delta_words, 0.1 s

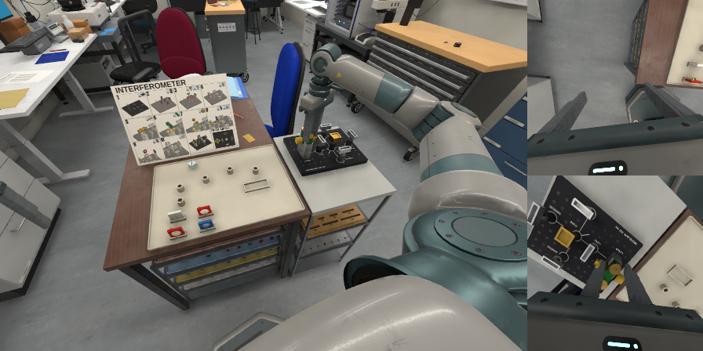R 174 466 623, 0 100 1, -71 1 -71, 40. L -541 402 191, 0 100 0, 87 0 50, 128. Camera 1339, 0 74 67, 100 0 0

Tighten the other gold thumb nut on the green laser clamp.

R right 0 ccw 32 L right 0
